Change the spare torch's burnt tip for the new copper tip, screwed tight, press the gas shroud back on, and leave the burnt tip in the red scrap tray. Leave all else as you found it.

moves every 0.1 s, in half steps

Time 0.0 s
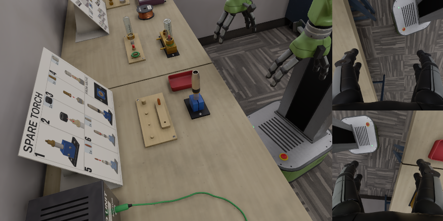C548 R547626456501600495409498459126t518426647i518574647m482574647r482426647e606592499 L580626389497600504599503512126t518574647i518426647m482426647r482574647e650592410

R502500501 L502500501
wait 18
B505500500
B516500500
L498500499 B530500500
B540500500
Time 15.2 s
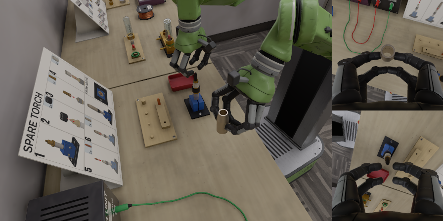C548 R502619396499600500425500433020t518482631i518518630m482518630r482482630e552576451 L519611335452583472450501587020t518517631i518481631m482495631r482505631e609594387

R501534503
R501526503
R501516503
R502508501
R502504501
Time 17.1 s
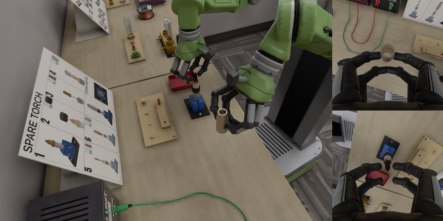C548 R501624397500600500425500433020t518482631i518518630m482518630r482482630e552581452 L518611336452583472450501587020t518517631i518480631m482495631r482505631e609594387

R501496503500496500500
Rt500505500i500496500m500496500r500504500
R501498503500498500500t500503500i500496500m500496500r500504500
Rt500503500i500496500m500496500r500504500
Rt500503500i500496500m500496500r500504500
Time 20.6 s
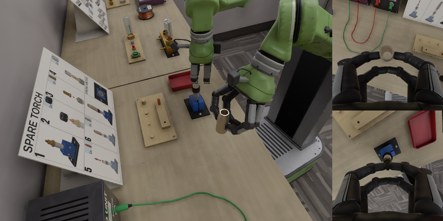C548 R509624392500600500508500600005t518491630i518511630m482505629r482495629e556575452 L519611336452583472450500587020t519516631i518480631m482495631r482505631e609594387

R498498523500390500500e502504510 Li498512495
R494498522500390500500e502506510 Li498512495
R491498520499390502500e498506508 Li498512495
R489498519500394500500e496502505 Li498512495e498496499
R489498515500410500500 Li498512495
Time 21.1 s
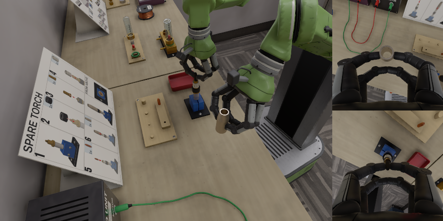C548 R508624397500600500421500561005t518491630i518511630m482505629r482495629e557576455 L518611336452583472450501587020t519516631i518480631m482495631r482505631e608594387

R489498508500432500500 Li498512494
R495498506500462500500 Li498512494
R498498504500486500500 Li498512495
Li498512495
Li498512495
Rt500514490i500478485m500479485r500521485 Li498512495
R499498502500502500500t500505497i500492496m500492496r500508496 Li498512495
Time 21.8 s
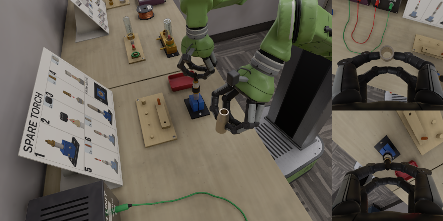C548 R507624397500600500408500540005t518491630i518511630m482505630r482495629e556575455 L518611336452583472450501587020t519517631i518480631m482495631r482505631e609594387

R501498503500508500500t500499500i500500501m500499500r500501500 Li498512495
R504498500499526502500t500499500i500501500m500501500r500499500 Li498512495
R508500497500550500500t500499499i500502500m500501499r500499499 Li498512495
R510500494500580500500t500498499i500503499m500502499r500498499 Li498512495
R511500490500604500500t500495499i500506499m500506499r500494499 Li498512495
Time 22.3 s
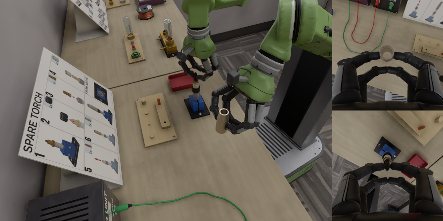C548 R508624397500600500422500563009t518488631i518513631m482507630r482493630e556577454 L518611336452583472450501587020t519517631i518480631m482495631r482505631e609594387

R511498485500616500500t500494500i500505500m500508500r500492500 Li499512495
R508498484500620500500i500502501r500493501 Li499512495
R503498484499620502500t500500501i500499501m500504501 Li499512495
R499500484499620502500t500502500i500499500 Li499512495
R496500485500620500500e487510481 Li499512495
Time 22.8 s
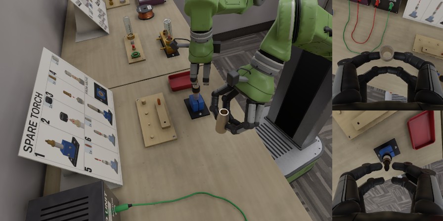C548 R509624392500600500528500596018t518483631i518517631m482515630r482485630e555583450 L518611336452583472450501587020t519517631i518480631m482495631r482505631e609594387

R492498485498618499500r500499500e486504482 Li499512495
R488498488498618499500e485500484 Le500494500
R486498491500618500500e485502486 Le502490501
R484498497500620500500e485502489 Le500492500
R484500501499620502500e488500492
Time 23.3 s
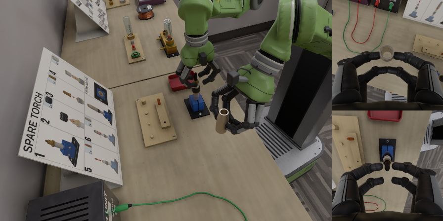C548 R505624389501600500598499520016t518484630i518516630m482516631r482484630e551583446 L519611336452583472450501587020t519517631i518480631m482495631r482505631e609593387

R482496505499620502500
R483498507500618500500e488502497
R486498511500618500500e491498500
R489500515500620500500e496498505
R491500518500620500500e497500507 Le496504498
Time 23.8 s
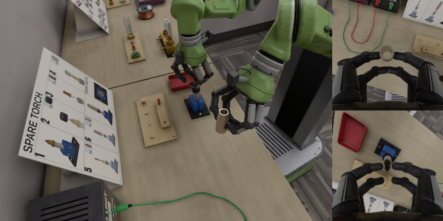C548 R501624390500600500563500422016t518484630i518516630m482516631r482484630e549583446 L518611336452583472450501587020t519517631i518480631m482495631r482505631e609593388

R492498521500618500500e498500510
R497498521500618500500e501502512
R501498521499618502500e501504512
R508498521500620500500e506504512
R511498519500620500500
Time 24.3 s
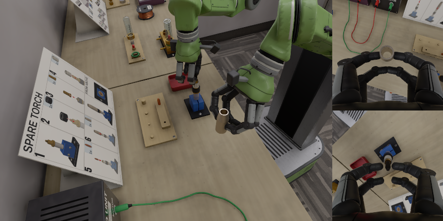C548 R500624395500600500460500408016t518484630i518516630m482516631r482484630e550584450 L518611336452583472450501587020t519517631i518480631m482495631r482505631e609593387

R515498516500620500500
R515500514500614500500
R514500509500592500500
R511500505500568500500
R507498503500538500500
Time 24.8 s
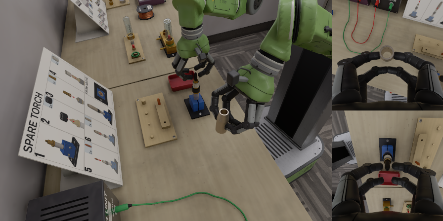C548 R503624398500600500404500471016t518484630i518516630m482516631r482484630e552589451 L518611336452583472450501587020t519517631i518480631m482495631r482505631e609593388

R505498504500518500500
hold
hold
R502500501500498500500t500503500i500497500m500497500r500503500
R501500498500496500500t500505500i500495500m500495500r500505500
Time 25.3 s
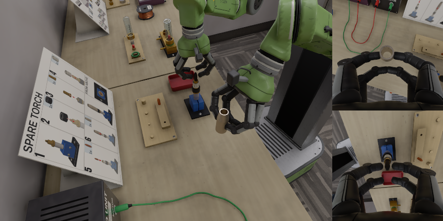C548 R504624398500600500401500484016t518484630i518516630m482516631r482484630e552589451 L518611336452583472450501587020t519517631i518480631m482495631r482505631e609593388

Rm500495500e497488496
R502498501500498500500t500504500i500495500m500495500r500505500
R501498503500498500500t500498500i500495500m500495500r500505500e499488502 Le498502499
Ri500500499m500495500r500505500
R501498503500498500500i500501499m500495500r500505500
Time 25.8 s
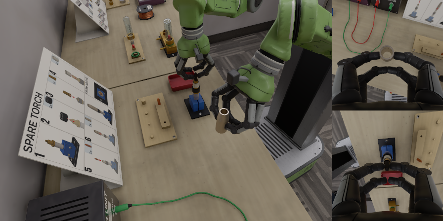C548 R503624397500600500402500481009t518486631i518511631m482507631r482492631e552587451 L518611336452583472450501587020t519517631i518480631m482495631r482505631e609593387

R501500503500494500500t500503499i500496498m500498499r500502499
R499498502500476500500t500506497i500491496m500494495r500506496
R496498500500452500500t500509495i500486493m500490492r500510492
R491498496500420500500i500486493m500489493r500511493
R488498492498394499500
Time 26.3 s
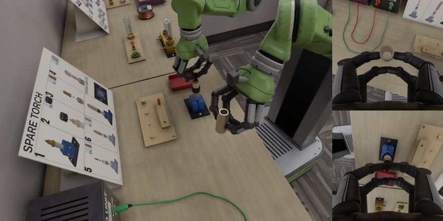C548 R502624397500600501414501449005t518489630i518510630m482506629r482494629e551586451 L518611336452583472450501587020t519517631i518480631m482495631r482505631e609593387

R490498489498382499500
R493498486500380500500t500508496
R496498485499380502500
R501498485500380500500
R505498485500382500500
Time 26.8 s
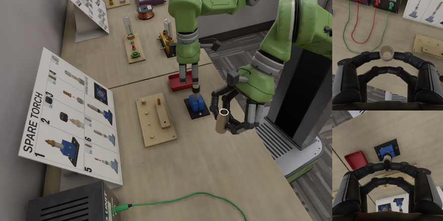C548 R500624393500600500505500400005t518489630i518510631m482505629r482494630e550580449 L518611336452583472450501587020t519517631i518480631m482495631r482505631e609593387

R508498484498382499500
R510498487498380499500
R514498489499380502500
R517498493499380502500
R520498496500382500500
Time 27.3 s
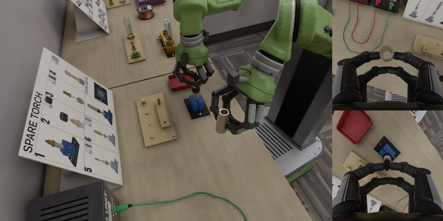C548 R503624389500600500591500458005t518489630i518510631m482505629r482494630e551575447 L519611336452583472450501587020t519517631i518480631m482495631r482505631e609593387

R520498501500382500500
R520498505500382500500
R518498509500382500500e510500507
R517498510500380500500e509506509
R515498514500380500500t500507496i500486492e510506511
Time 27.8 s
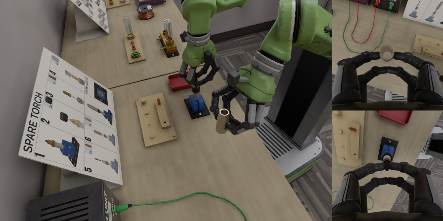C548 R507624389500600500580500561005t518489630i518510631m482505629r482494630e555573449 L519611336452583472450501587020t519517631i518480631m482495631r482505631e609593387

R512498517500380500500e507506512
R508498520500382500500e506508512
R504498520500382500500e504508511
R499498520500382500500e501508512
R497498521500380500500e498510508 Le502492501
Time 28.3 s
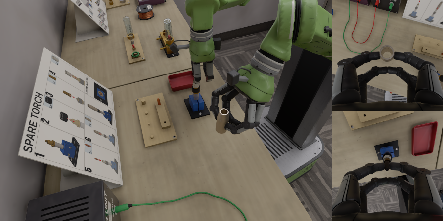C548 R509624393500600500494500600005t518489630i518510631m482505629r482494630e557575453 L518611336452583472450501587020t519517631i518480631m482495631r482505631e609594387

R493498519501380498500e497506507
R490498515501384498500e494500504
R490498511500404500500
R492498507500428500500
R497498505500460500500 Li501512495
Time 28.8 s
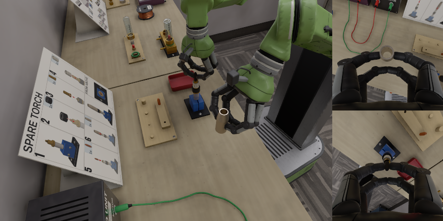C548 R507624397500600500411500546005t518489630i518510631m482505629r482494630e556575455 L518611336452583472450501587020t519517631i518480631m482495631r482505631e609592388

R501498503500486500500 Li501512495
Li501512495
Li501512495
Rt500505497i500489493m500492495r500508495 Li501512495
Rt500502499i500496498m500497499r500503499 Li502512495
R504498502500506500500t500499500i500501500m500501500r500499500 Li502512495
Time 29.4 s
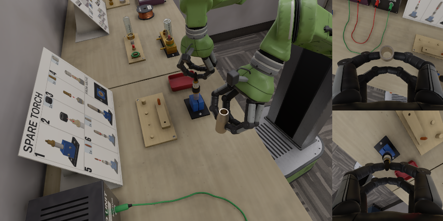C548 R506624397500600500409500541006t518488631i518510631m482506630r482494630e556574455 L518611336452583472450501587020t519517631i518480631m482495631r482505631e609592388

R507498499500526500500t500499500i500501500 Li502512495
R508500497500550500500t500498500i500501500m500502500r500498500 Li502512495
R511500492500580500500t500498500i500502500m500502500r500498500 Li502512495
R512500488500604500500t500494500i500505499m500507500r500493500 Li502512495
R511498485499616502500t500496500i500505499m500508500r500493500 Li502512495
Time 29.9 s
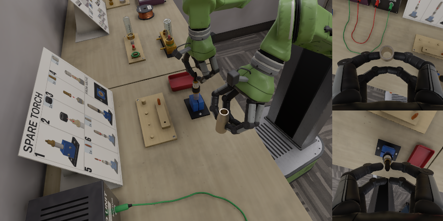C548 R509624395500600500454500589016t518483631i518515631m482511630r482488630e556577453 L518611336452583472450501587020t519517631i518480631m482495631r482505631e609592388

R508498484499618502500t500499499i500503499 Li502512495
R503500484500618500500t500501500i500501500 Li502512495
R499500484500618500500r500498501 Li502512495
R496498485500620500500 Li502512495
R491498487500620500500e486508482 Li502512495
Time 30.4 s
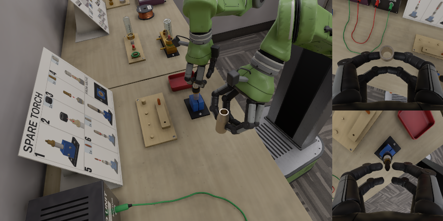C548 R508624390500600500557500582017t518483631i518517631m482516630r482484631e554583449 L518611336452583472450501587020t519517631i518480631m482495631r482505631e609592388

R487498490500618500500e489496486 Li502512495
R486498491500620500500e486498487 Li502512495e498498499
R485498495499620502500e485502489 Li502512495
R484500501499620502500 Li502512495
R482498505500618500500e486500496 Li502512495
